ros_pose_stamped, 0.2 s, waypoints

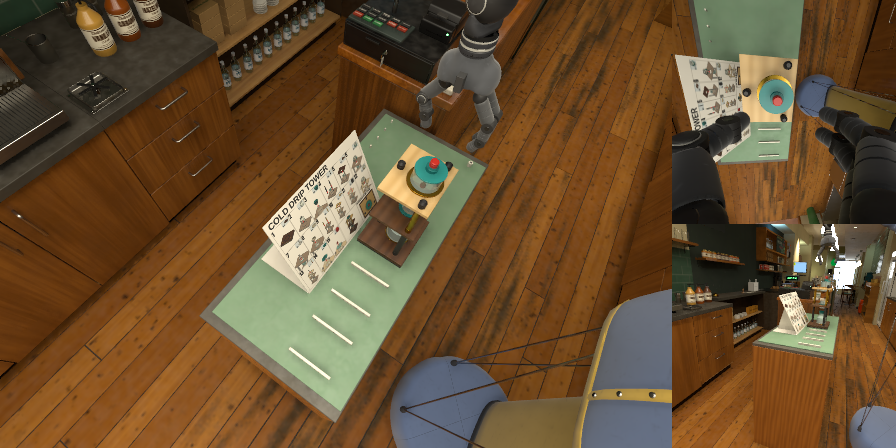R 643 -248 1366, -14 1 -99, -99 0 14, 89, tips 0 -57 176, 15 55 178, -15 55 178. Base. Camera 583 354 1910, 21 -43 -88, -83 -56 8
pose: {position: {x: 0.6425, y: -0.2483, z: 1.3658}, orientation: {x: 0.705, y: -0.706, z: -0.054, w: 0.047}}
gripper: {position: 0.0894}
thumb: {thumb_x: 0.0000, thumb_y: -0.0568, thumb_z: 0.1764}
index: {index_x: 0.0152, index_y: 0.0551, index_z: 0.1779}
middle: {middle_x: -0.0152, middle_y: 0.0551, middle_z: 0.1780}
base: {forward: 0.0000, left: 0.0000, turn_left: 0.000}

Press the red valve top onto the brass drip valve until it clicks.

finished: true
